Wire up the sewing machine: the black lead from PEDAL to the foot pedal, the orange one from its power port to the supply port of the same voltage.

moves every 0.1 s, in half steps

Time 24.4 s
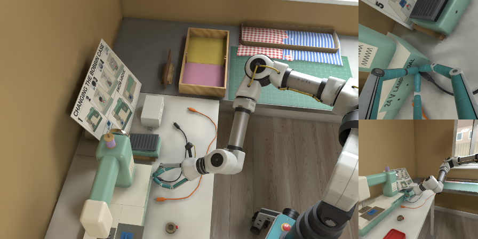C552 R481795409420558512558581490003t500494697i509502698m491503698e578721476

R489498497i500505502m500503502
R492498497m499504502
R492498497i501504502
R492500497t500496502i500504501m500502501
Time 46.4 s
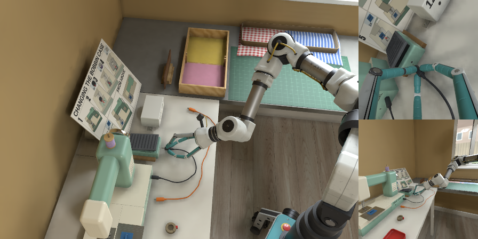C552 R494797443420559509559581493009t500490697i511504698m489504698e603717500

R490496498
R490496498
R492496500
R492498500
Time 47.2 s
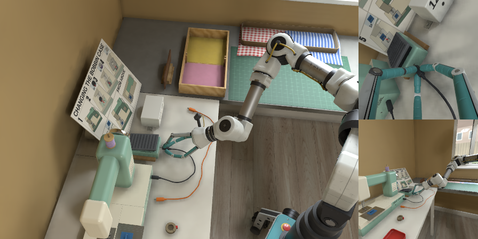C552 R491797443420559509559581492009t500490697i511504698m489504698e601716500

R496498501501496501500t500502499i492497497m507498497
R494498503501492501500t500507497i486494494m514494494
R491498503501492501500t500509496i483492493m517492493
R490496501t500508497i483492493
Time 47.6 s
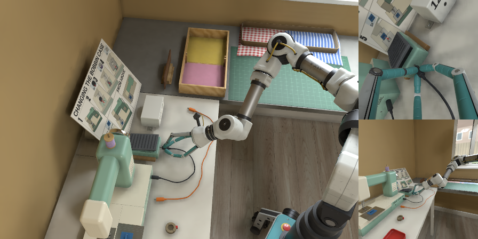C552 R491797443419559507559581494007t500493696i510504697m490504697e602716500

Rt500506498i482492493m518492493
R490498498e499494499
R492498500t500505499
R489498500m518493493
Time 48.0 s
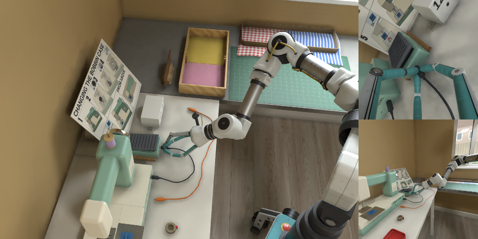C552 R490797443419559506559581495006t500494696i510504697m490504697e602715500

R489498500
R486498500
R484498501t500503499i481491493m519493493
R484498501i481492492m519494493
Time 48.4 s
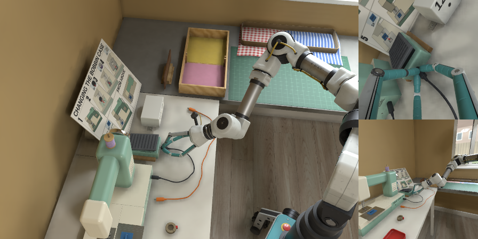C552 R488796444419559506558581495002t500497695i509502697m491502697e601715499

R487500501t500503499i483496494m517497494
R487500501i484495494m515495494
R486502500
R486502500
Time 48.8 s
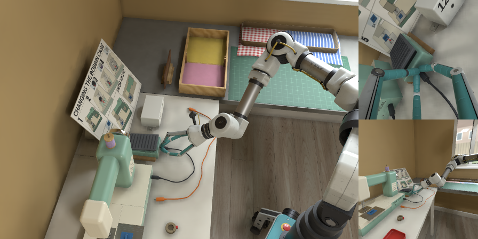C552 R487796444419559506558581495001t500497695i509501697m491501696e600715499

hold
Rt500506499i483494495m517495495
hold
Rt500506498
Rt500507498i482493494m518494494
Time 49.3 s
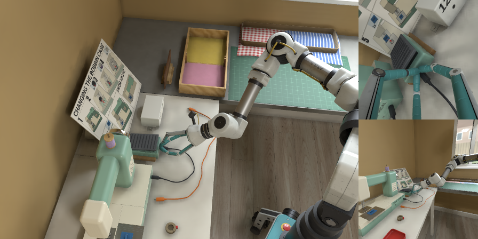C552 R486796444419558506558581495000t500497696i507501697m492500697e600715499

Rt500506498i483493494m517495494
R493504498t500504499i485495495m515496495
Rt500497501i494500498m506501498
R493502498t500489503i504505502m496507502
R499500499t500481503i512510502m488511502
R507494499t500485504i508508503m493509502
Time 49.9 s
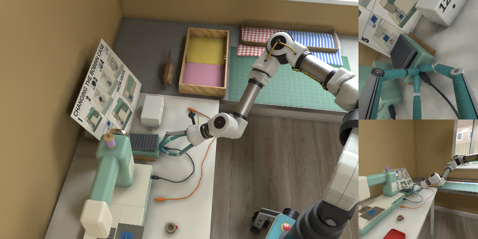C552 R486796444419559506559581495010t500494696i513506698m487506699e600715499

R514484498t500478504i509508501m492507501
R524470496t500472504i509505500m491505500
R536464494t500470503m492504500
R540468493t500489501
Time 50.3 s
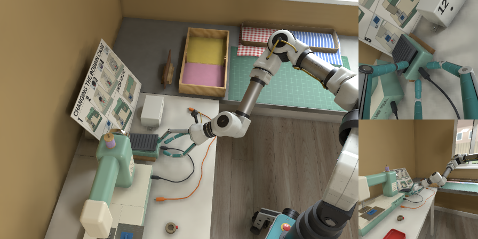C552 R489793444419558506558581495048t500464700i524514699m476514699e602713500

Rt500504500
Rt500509499
Rt500507499
Rt500503500
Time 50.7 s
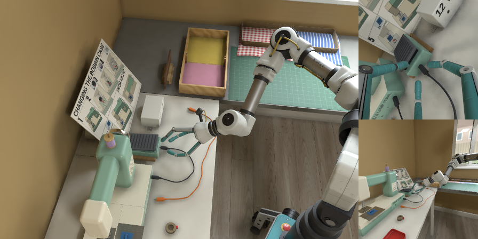C552 R493791443419559506558581495046t500470699i525514699m475514699e604711502

hold
R503498497t500502500i498499500m502499500
R504508496499502493500t500505500i496498500m504498500
R504516493498506486500t500505500i494497500m506497500
R493524493498506486500t500505500i496498500m504498500
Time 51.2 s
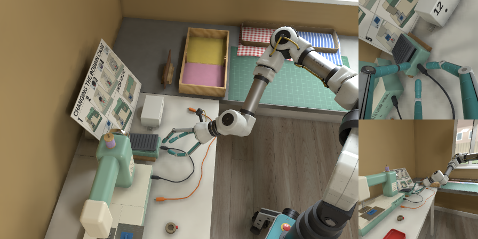C552 R494792443421561506561579494036t500475700i521512699m479512699e603710501

R482524495t500505500i496498500m504498500
R477524499t500505500i496498500m504498500
R480518502t500504500i496498500m504498500
R487510501t500503499i497498499m503498499
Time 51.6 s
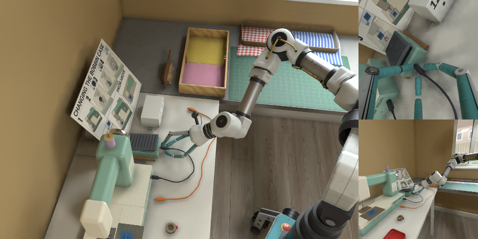C552 R491797443424564507564577492024t500482699i516510699m484510699e600711499

Rt500507498i492495497m508495497
Rt500501500i499499500m501499500
Rt500503499i496498499m504498499
Rt500506498i492495497m508495497
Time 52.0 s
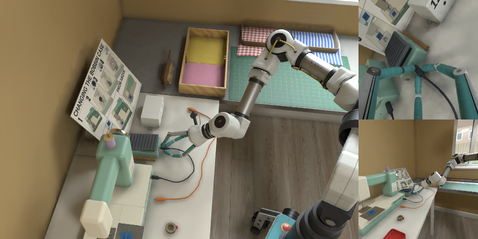C552 R490797444424564507564577492016t500486698i513507698m488507698e600712498

Rt500509497i489494496m511494496
Ri489495497m510495497
Ri489495497m510495497
Rt500504499
Rm511496496
hold
Ri489496496
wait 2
R496498498501500501500t500507498i483493494m516493494
R494498500t500508497i482492492m518492493
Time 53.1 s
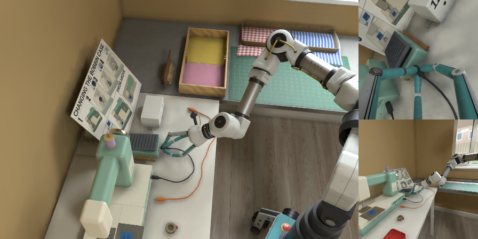C552 R490797444423564508563577492008t500492697i511505698m490505698e600712498

R492498500i482492492
R489498500
R489498500t500506498m519492492
R487498501i482491493
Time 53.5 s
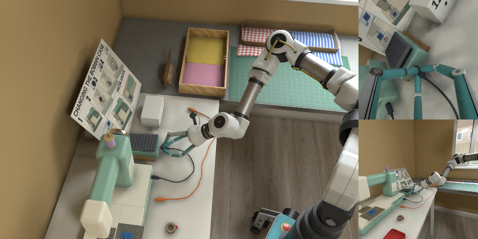C552 R489797444423564508563577493007t500494695i510506697m490505698e599712498

R487498501t500504499i481491492
R484498501
R483498500t500503500m520492492
R483498500i480492492
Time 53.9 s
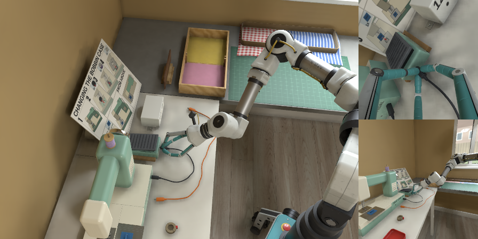C552 R488797444423564508563577493005t500496695i510506697m490505698e599712498

R484500501
R483502502
Rt500500501i480493492m521493492
hold
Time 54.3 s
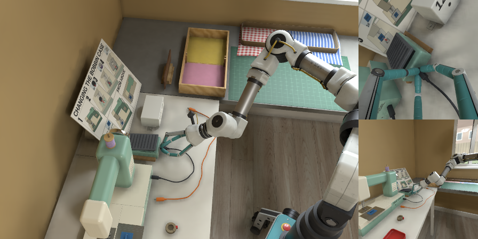C552 R487797444423564508563577493005t500496696i510505697m490505697e598712497

Ri481495493m521494492
R490502501m521495492
Ri480495493
hold
Ri490497497m510498497
R490502501i500499500m500499500
Rt500499500i501500500m499500500
R493502501t500498500i501501500m499501500
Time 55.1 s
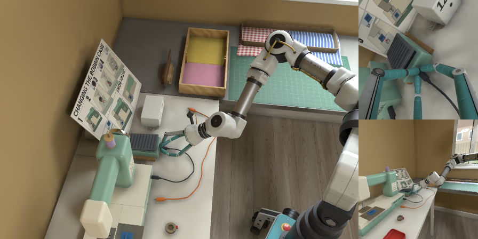C552 R486797444423564508563577493007t500496696i512505698m488505698e598712497

Rt500498500
Ri500501500
R500500500t500489502i505504500m496504500
R504496499t500482504i508506501m492506501
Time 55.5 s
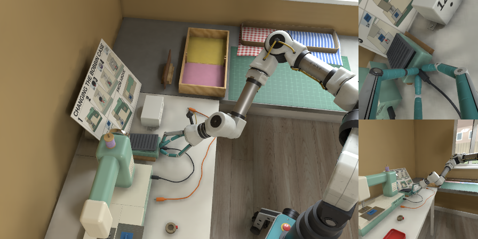C552 R486797444423564508563577493014t500493695i515508698m486508698e598712497

R510488499t500481504i506504501m494504501
R517478498t500473505i508505501m492504501
R526468495t500470505m494503501
R536460491t500471504i504502501
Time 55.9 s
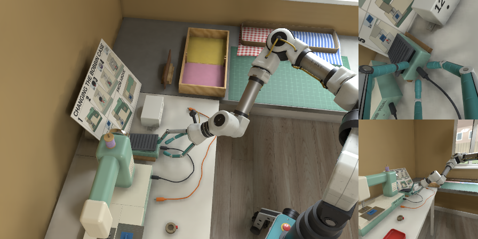C552 R490794444423564508563577493047t500466700i524514699m476514699e600710499

R534466490t500491501
R526478492t500505500
R511490495t500511499
Rt500509499
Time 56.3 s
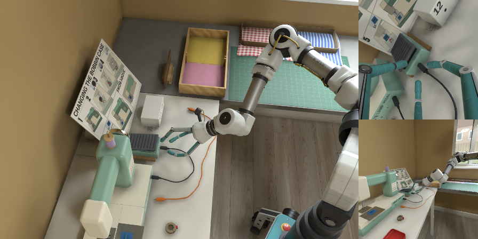C552 R493791443423564508563577493046t500468700i525514700m476514699e602708500

hold
hold
R500510497500502500500t500502500i497499500m502499500e496504498
R497522497501502499500t500507500i496498500m504498500
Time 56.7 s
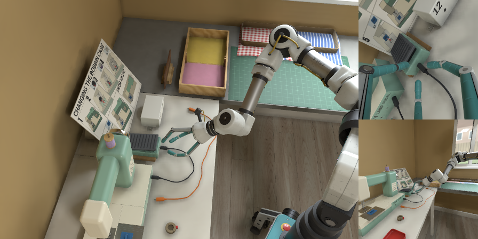C552 R493791443423564508563577492041t500472699i523514699m477513699e602708500

R489530500t500510500i496498500m504498500
R479528501t500505500i496497500m504498500
R477522502t500504500i496497500m504498500
R480516502t500503500i496497500m504498500
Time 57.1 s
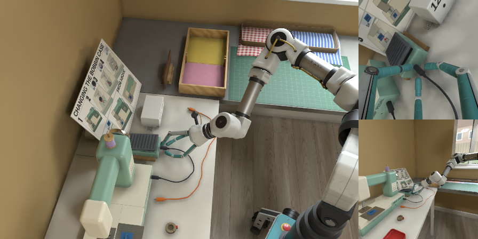C552 R490796444424564509564577492027t500481699i518510699m482510699e599710498

R486510500t500501500i499500500m501500500
Rt500505499i494497498m506496498
Rt500501500i498499500m501499500
Rt500502499i497498499m503498499
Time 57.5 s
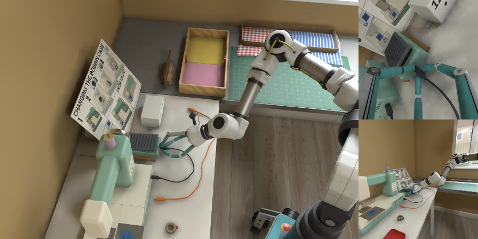C552 R489797444424564509564577492019t500484699i514508699m486508699e598711498

Rt500506498i493496498m507496498
R501498499t500503501i497499501m502499501
Ri503502502m497502502
Rt500498501i499500500m501500500
Rt500503498i493496497m507496497
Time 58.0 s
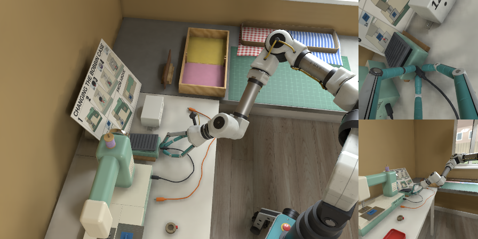C552 R489797444424564509564577492015t500487699i512507699m488507699e598711498

Rt500504498
Rt500507498i491495497m509495497
Rt500507498i490495497m511495497
Rt500507498i488494496m512494496
Rt500507497i487494495m513493495
Rt500507498m513494495
hold
Ri487494495
hold
Rt500510496i481491492m519491492
R497498500499502499500t500511496i480491492m520491492
R496498498i480491491m521491491
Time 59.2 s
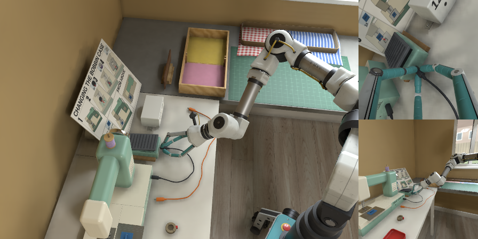C552 R489797444424564509564577492009t500491697i510505698m489505698e598711498

R494498500
R493498498
R493498498
R490498498
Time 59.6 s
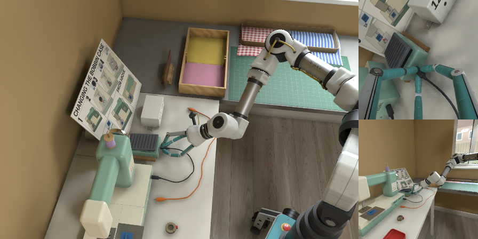C552 R489797444424565509564576491008t500492697i510506698m490506698e598711497

R489498500t500508497i479491491
R486498500
R486498500
R484498501
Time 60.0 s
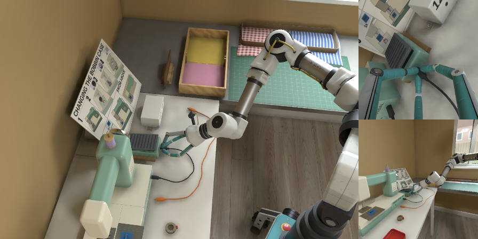C552 R488797444424565509564576491007t500494696i510506698m490507698e597711497

Rt500504500i478491491m522490491
R484500501
R484500501
hold
